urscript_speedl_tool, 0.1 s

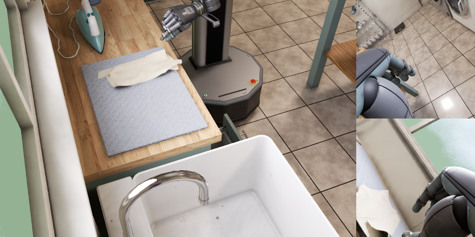R -76 926 1304, -72 65 -24, -34 -63 -70, 21, tips 18 29 148, 18 83 149, 8 52 89, -12 48 79, -25 47 71. L 706 873 1315, 0 100 0, -34 0 94, 114, tips 18 13 147, 25 -124 148, 5 -124 149, -15 -125 145, -33 -123 122. Camera 1879, -2 73 68, 100 3 0

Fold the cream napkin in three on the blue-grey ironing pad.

speedl(in_tool([0.009, -0.013, -0.010, -0.06, -0.03, -0.01]), a=5) # right
rq_move(209) # right
set_thumb([0.000, 0.000, 0.000]) # right
set_index([0.000, 0.000, 0.000]) # right
set_middle([0.000, 0.000, 0.000]) # right
set_ring([0.000, 0.000, 0.000]) # right
set_little([0.000, 0.000, 0.000]) # right
speedl(in_tool([-0.004, -0.001, 0.002, 0.00, 0.00, 0.00]), a=5) # left
rq_move(0) # left
set_thumb([0.000, 0.000, 0.000]) # left
set_index([0.000, 0.000, 0.000]) # left
set_middle([0.000, 0.000, 0.000]) # left
set_ring([0.000, 0.000, 0.000]) # left
set_little([0.000, 0.000, 0.000]) # left
